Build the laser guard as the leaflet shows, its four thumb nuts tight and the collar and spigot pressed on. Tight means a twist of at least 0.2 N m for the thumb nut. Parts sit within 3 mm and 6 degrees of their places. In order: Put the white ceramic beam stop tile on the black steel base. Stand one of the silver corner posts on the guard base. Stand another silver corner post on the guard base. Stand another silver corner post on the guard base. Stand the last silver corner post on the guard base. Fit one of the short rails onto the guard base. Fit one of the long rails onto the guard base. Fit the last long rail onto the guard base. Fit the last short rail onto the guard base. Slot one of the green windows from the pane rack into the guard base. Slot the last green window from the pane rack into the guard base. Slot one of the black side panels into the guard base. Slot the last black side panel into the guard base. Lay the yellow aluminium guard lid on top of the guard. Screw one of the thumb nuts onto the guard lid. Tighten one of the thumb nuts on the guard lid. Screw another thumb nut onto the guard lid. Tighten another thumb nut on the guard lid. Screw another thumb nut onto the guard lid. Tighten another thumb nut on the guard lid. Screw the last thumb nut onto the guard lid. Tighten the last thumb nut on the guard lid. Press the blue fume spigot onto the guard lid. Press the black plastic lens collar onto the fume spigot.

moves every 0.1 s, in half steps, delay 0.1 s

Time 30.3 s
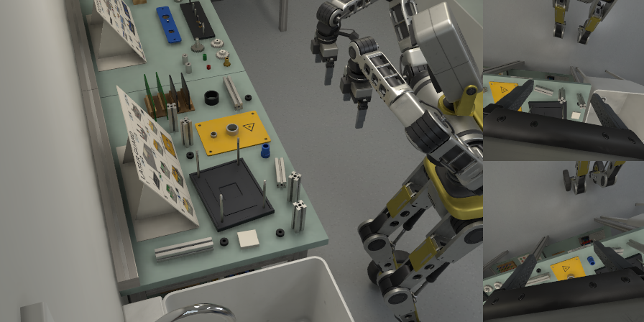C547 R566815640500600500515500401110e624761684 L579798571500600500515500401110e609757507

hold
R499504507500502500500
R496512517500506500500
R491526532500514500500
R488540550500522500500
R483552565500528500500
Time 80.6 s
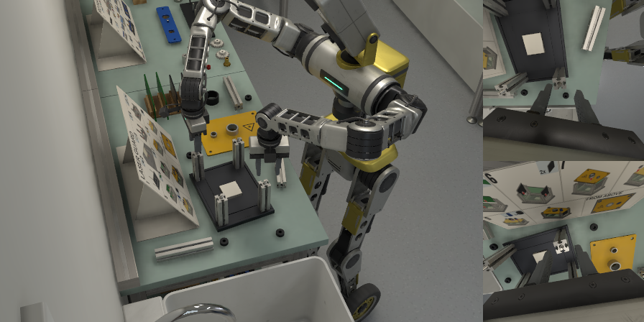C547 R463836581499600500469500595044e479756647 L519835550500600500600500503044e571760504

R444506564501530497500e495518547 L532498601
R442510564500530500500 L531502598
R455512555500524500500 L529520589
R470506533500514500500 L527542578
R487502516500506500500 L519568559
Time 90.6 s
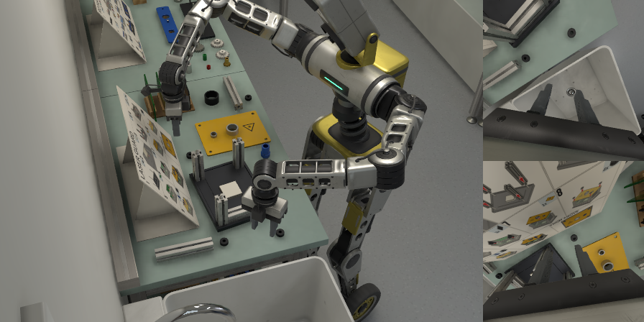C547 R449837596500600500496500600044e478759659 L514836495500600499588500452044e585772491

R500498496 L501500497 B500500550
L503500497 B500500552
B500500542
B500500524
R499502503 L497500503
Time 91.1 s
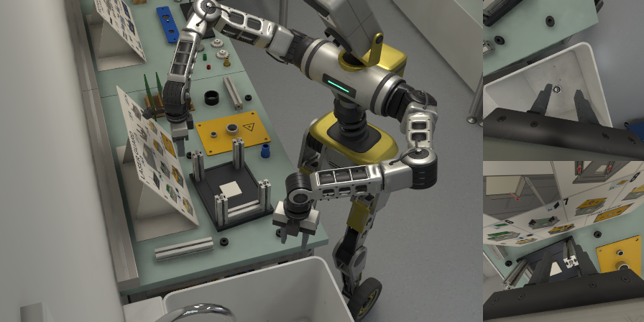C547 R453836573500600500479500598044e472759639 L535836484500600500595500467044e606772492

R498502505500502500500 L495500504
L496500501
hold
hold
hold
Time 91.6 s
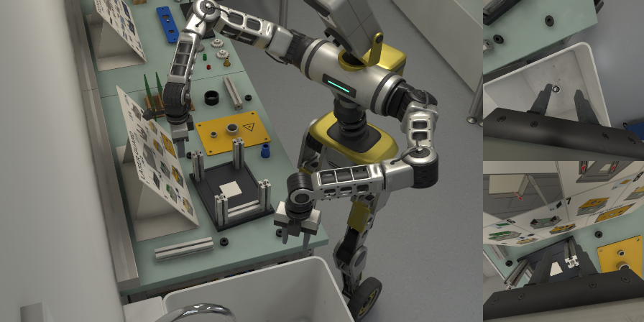C547 R453836574500600500480500598044e472759640 L534836484500600500595500467044e605772492

R501498502 L502500499
R507492506500496500500 L509502490500502500500
R514482514500490500500 L518504480500504500500
R522466523500484500500 L524506475500504500500
R527456530500480500500 L523506478500504500500
R526462528500482500500 L514504488500504500500
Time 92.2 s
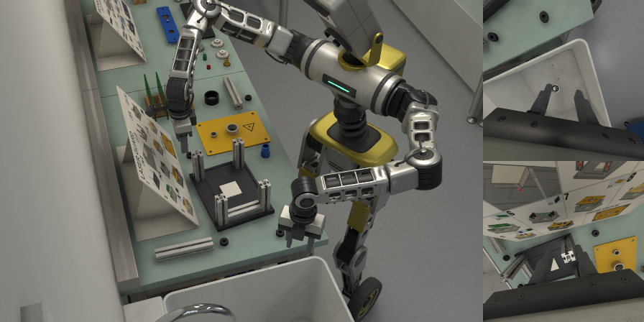C547 R456832576500600500474500596044e473757644 L537837481500600500594500465044e608773491

R519474520500488500500
R508488510500494500500
hold
hold
B500500499
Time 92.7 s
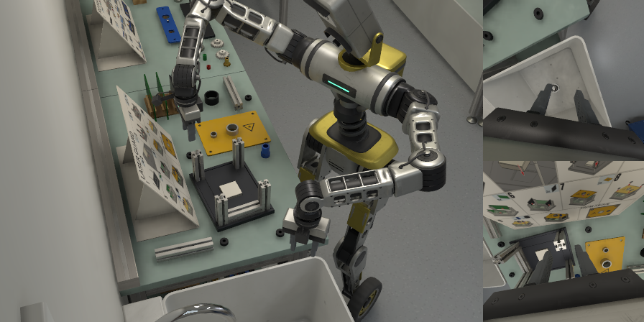C547 R460826581500600499464500593044e474756650 L539838479500600500593500464044e609774491

L500500500 B500500494
B500500483
B500500471
R499500503 L498500501 B500500459
L496500501 B500500449
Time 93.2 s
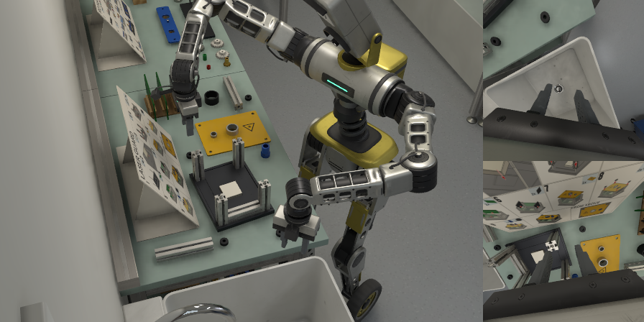C547 R458826589500600500470500595044e476756655 L531838483500600500591500458044e604774490

B500500439
R501500502 B500500432
B500500427
B500500424
B500500422
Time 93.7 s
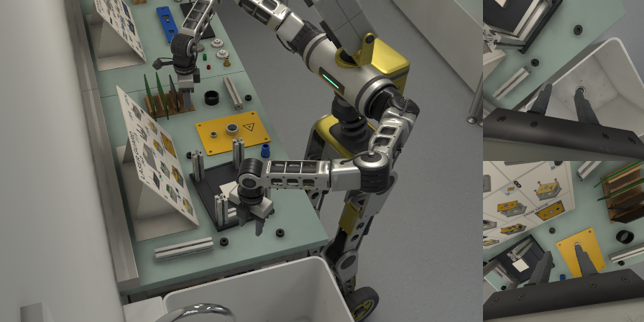C547 R457826621500600500494500600044e489756680 L501838501500600500578500437044e576774490

B500500422
B500500424
B500500428
R500500500 L500500500 B500500435
B500500443
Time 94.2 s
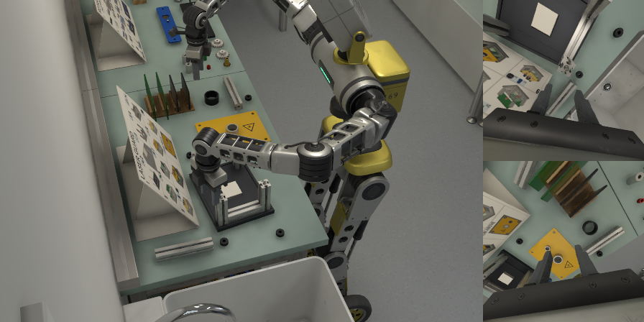C547 R465826658500600500522501598044e513756706 L475838530500600500558500418044e542774499

B500500452
B500500463
R499500498 L501500497 B500500475
B500500487
R499500496 L501500497
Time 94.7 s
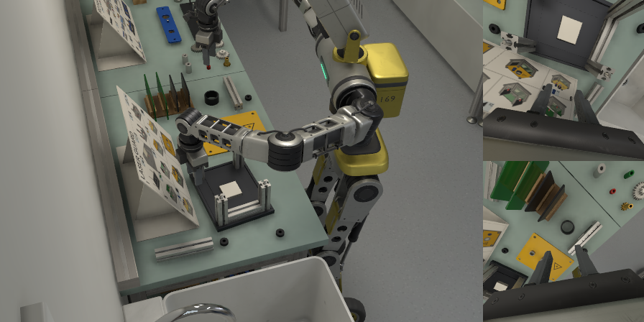C547 R473827675500600500536501593044e530756717 L464838547500600499545499411044e525774508

L501500497
hold
hold
L501500497
L502504484500502500500
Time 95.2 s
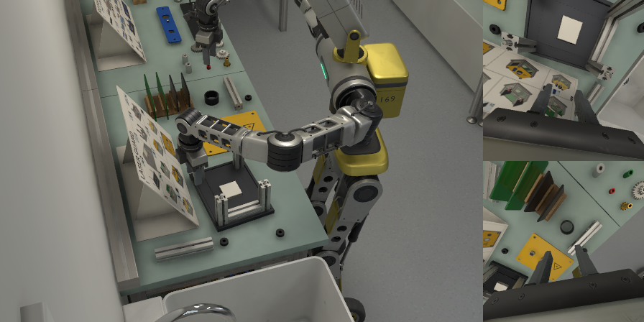C547 R473826675500600500536500593044e530756717 L464838546500600500545500411044e525774508

L503508464500504500500
L504514436500508500500
L505518410500512500500
L505522395500514500500
L507524394500514500503
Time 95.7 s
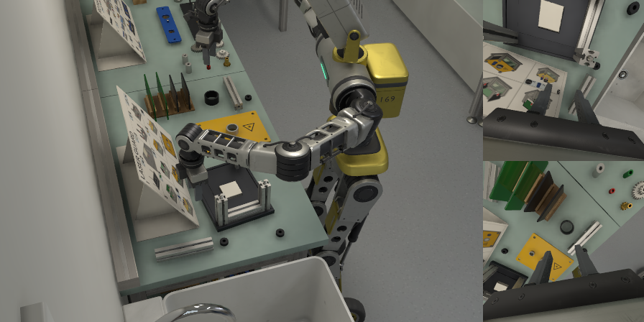C547 R473827675500600500536500593044e530756717 L465841531500600500539500408044e529776502

L508536406500512500500
L506550422500512500500
L503572449500512500500e505528491
L501586471500512500500e498528501
L500574489
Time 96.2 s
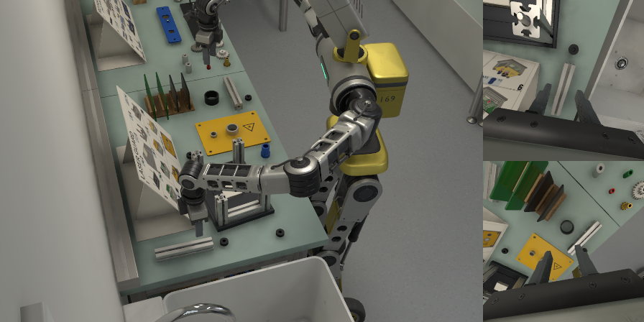C547 R473826675500600500536500593044e530755717 L467855511500600501527500404047e536783496

L499548498498504501500
L499520503
L502508499
hold
L500500500
L500502500
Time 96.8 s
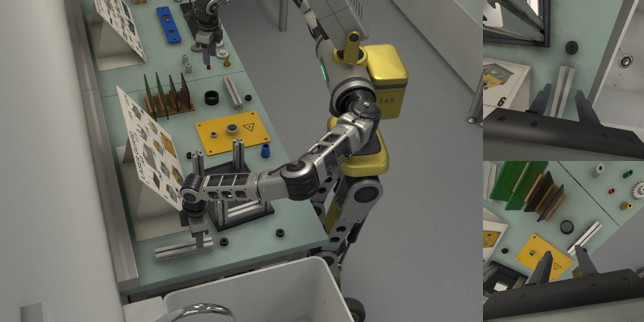C547 R473826675500600500536500593044e530757717 L467864510500600500525500403047e534787496

L500512500
L501522502
L501536502
L502544499
L502538499502500499500
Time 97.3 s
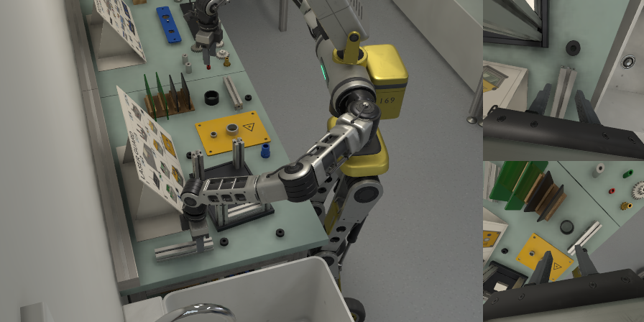C547 R473827675500600500536500593044e530757717 L467870510500600500525500403047e534789497

L500526500
L498512501
hold
hold
L500500500500500500460
L500500500500500500460
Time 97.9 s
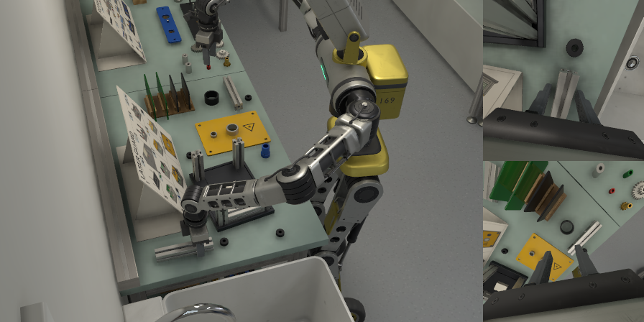C547 R473826675500600500536500593044e530757717 L467874510500600501525501403047e533792498

L500500500500500500460
L500500500500500500490
L500500500500500500490
L500500500500500500490
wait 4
L500484500
L500466500500498500500
L498440501498492501500
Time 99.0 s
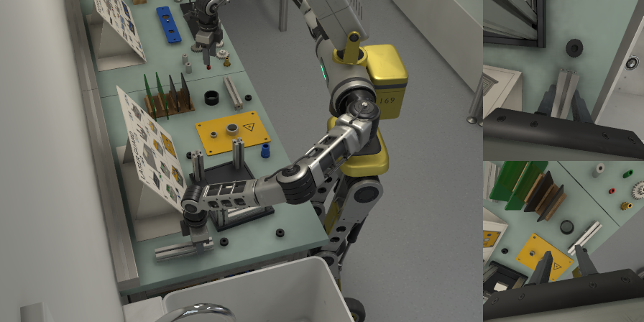C547 R473827675500600500536500593044e530757717 L467874510501600501525500403030e533792498

L501422502498484501500
L500412504501474502500
L500414511500468500500
L499418520500464500500e503462501
L499420530500464500500e501462504
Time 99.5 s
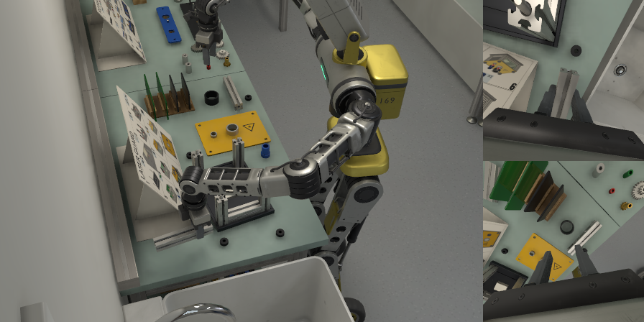C547 R473826675500600500536500593044e530757717 L467854511500600500542500409030e536784495

L503428544500464500500e500466506
L503438555500464500500e494466513
L504452565500464500500
L506462575500464500500
L510472580500464500500
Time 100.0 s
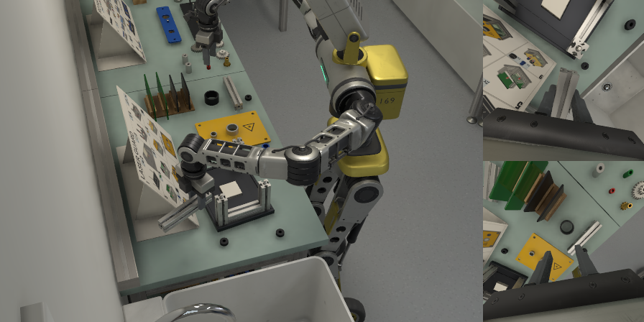C547 R473827675500600500536500593044e531757717 L468837523500600500570500428030e535774498

L513478581501464502500
L519482581501462502500
L525482578500462500500
L530480576500464500500
L536480574500464500500e491472521
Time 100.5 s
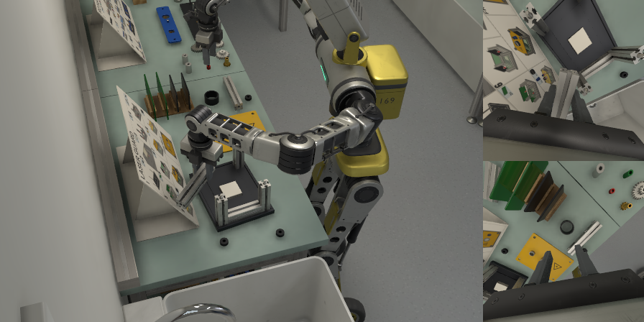C547 R473826675500600500536500593044e531757717 L472831545500600500590500456030e531770503

L541482570500462500500
L546482568500462500500
L553482563500464500500
L556482559500464500500
L560486558500462500500
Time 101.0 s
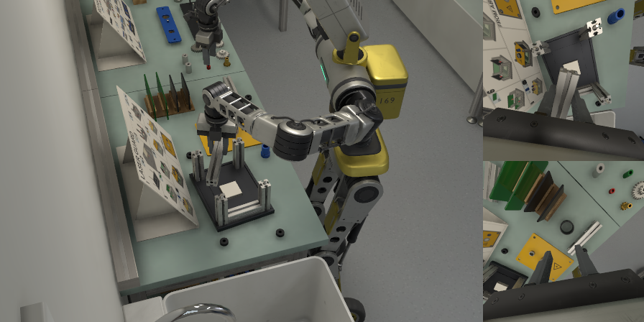C547 R473827675500600500536500593044e530757717 L484827563500600500599500489030e529763508

L561496555500462500500
L559512550498464501500e494478522
L554532543499464498500e490484523
L540550529499464498500
L524560516500468500500
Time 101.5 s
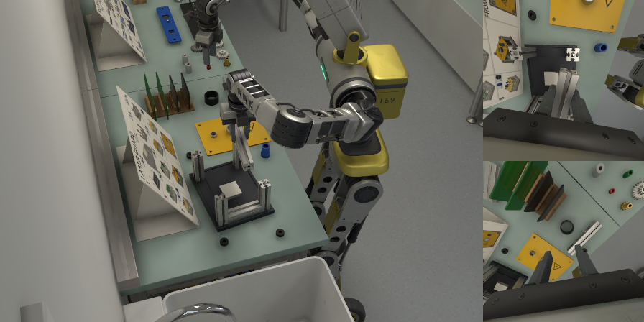C547 R473826675500600500536500593044e530756717 L499828577500600500597500523030e528758513

L509554507500480500500
L503538503500490500500
L500518500
hold
hold
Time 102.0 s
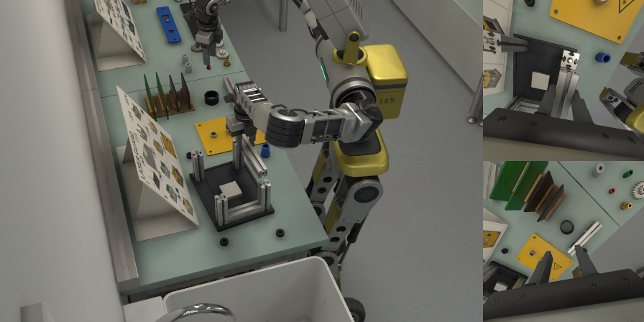C547 R473827675500600500536500593044e530757717 L502840579500600500592500539030e525761515

hold
L500506500497500499500
L500516500497500497500
L500524500
L499528498
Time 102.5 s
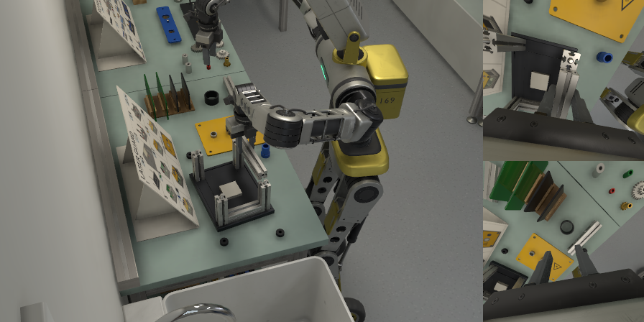C547 R473827675500600500536500593044e530757717 L502843579501600499592500539030e524762516

L501544497
L502562499
L501574502e478532515
L500576500e479534517
L502572499e481536516
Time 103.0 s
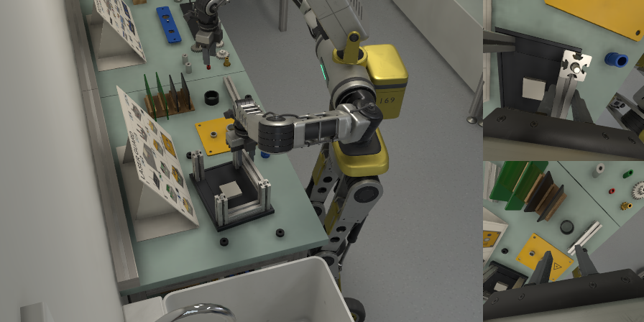C547 R473826675500600500536500593044e530756717 L502858579501600499592499539030e520769518

L502562499e484532515
L500544500
L500524500
L500510500
hold
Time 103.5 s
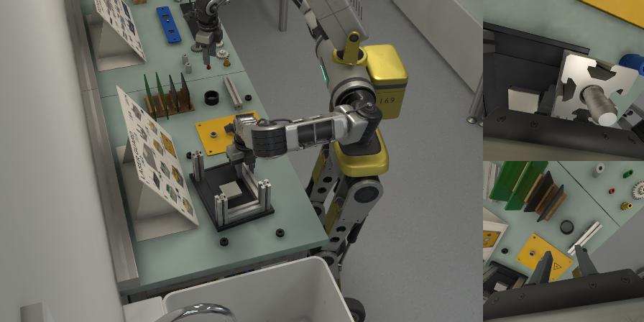C547 R473826675500600500536500593044e530757717 L502871579500600500592500538030e516776521

hold
L500498500500500500500
hold
hold
hold
L500500500500500500514
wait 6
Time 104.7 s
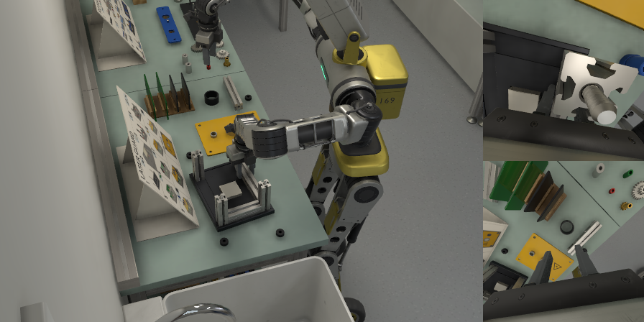C547 R473826675500600500536500593044e530757717 L502871579500600500592500539044e516776521

L500488500499500498500
L500472500
L500446500498494501500
L502424499500486500500
L501410502500476500500
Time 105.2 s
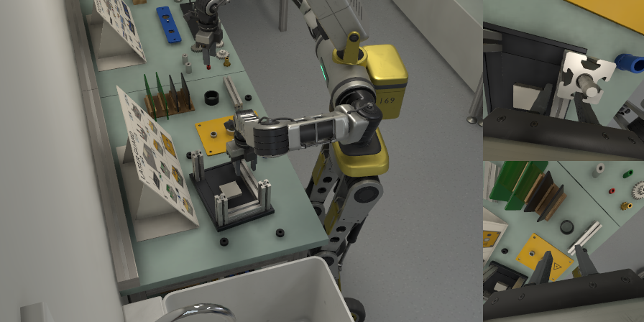C547 R473827675500600500536500593044e530757717 L502865579500600499592500540044e518773519

L500408504500466500500e524448490
L498410512499462498500e520448503
L497412519499462498500e517450510
L495416526500464500500
L495422530500466500500
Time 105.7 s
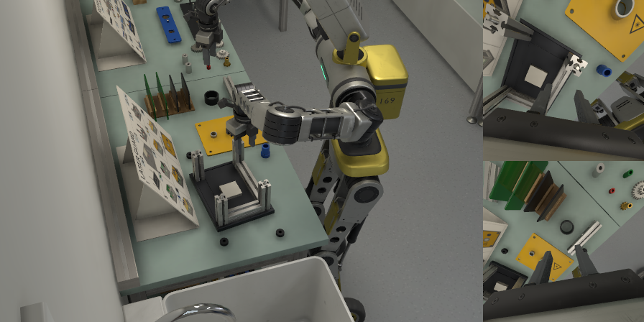C547 R473827675500600500536500593044e530757717 L502841582501600500576500565044e524760518

L497440525500472500500
L499460518500482500500
L499480509500490500500
hold
hold
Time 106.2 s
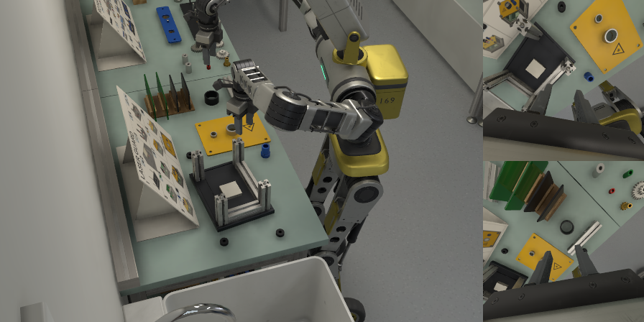C547 R473826675500600500536500593044e530757717 L502826587500600500560500580044e525753522

hold
B500500502
B500500511
B500500524
R499500498 L499500498 B500500539
R499500496 B500500552
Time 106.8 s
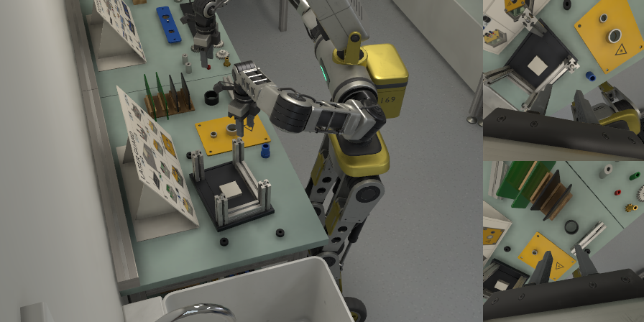C547 R470827670500600500531500595044e527757715 L503826583500600500556500583044e528753520

L499500498 B500500562
L501500497 B500500569
B500500573
R499498498 B500500574
B500500573
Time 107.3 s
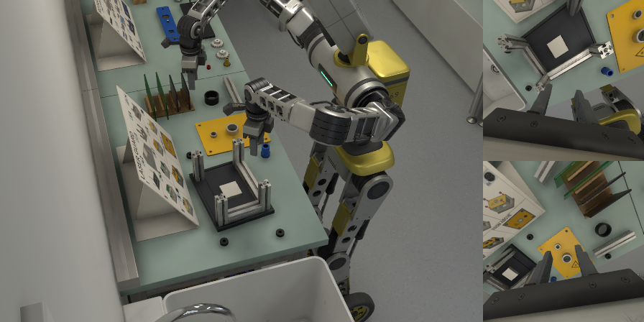C547 R459827638500600500507500600044e504757697 L512826562500600500534500594044e551753508

R500500500 B500500568
B500500560
B500500549
R501500502 B500500537
L498500501 B500500523
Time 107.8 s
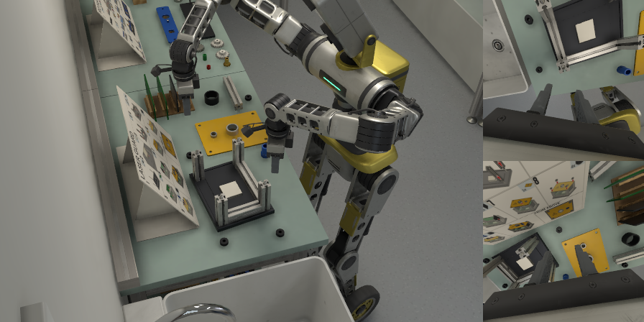C547 R456826608500600500485500599044e486756674 L525826546500600500512500599044e576753502

R499500503
R500500504 L499500503
L499500503
hold
hold
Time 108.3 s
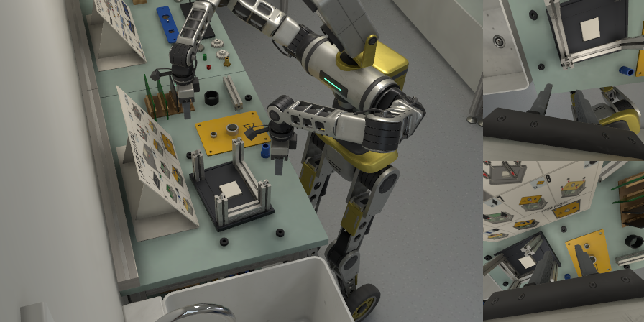C547 R456826606500600500483500598044e484757671 L526826545500600500510500600044e580753501

R504502509500494500500
R509506522500488500500
R517510543500480500500
R523512558500472500500
R526514569500466500500
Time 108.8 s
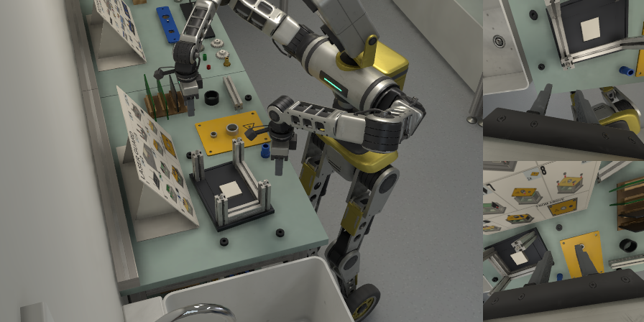C547 R459828612500600499472500596044e485758676 L526826545500600500510500600044e580753501

R527516573500464500500
R530516574502464499500
R530516574502464499500
R530516574502464499500
R529516572502464499500
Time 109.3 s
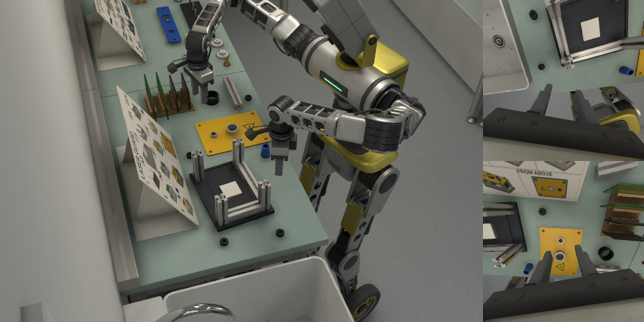C547 R467832631500600499442500581044e493773697 L526826545500600500510500600044e580753501

R529516572502462499500
R530518574502462499500e555638534
R530518574502464499500e562612525
R529516577502464499500e567578523
R528516575502464499500e572552525
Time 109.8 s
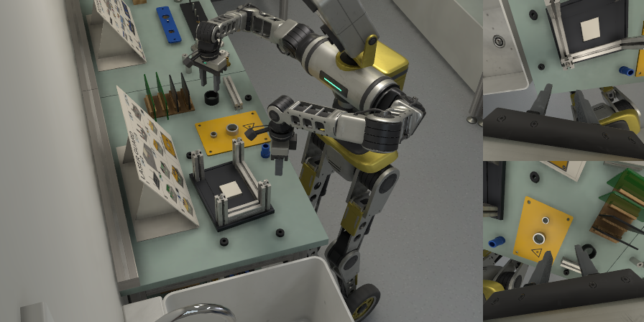C547 R475836650500600499418501557044e507806708 L526826545500600500510500600044e580753501

R529516577502464499500e578528527
R529516577502464499500e582514527
R529516577503464501500e585510524
R530516574503464501500e582512517
R529520572502464499500e579516509
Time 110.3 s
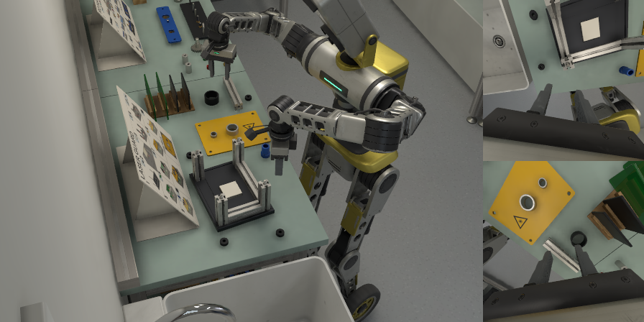C547 R482841670499600499404500526044e528816715 L526826545500600500510500600044e580753501

R528526571502462499500e579516503
R526534569502462499503
R524546559502462499500
R519556548500464500500
R513564533500466500500
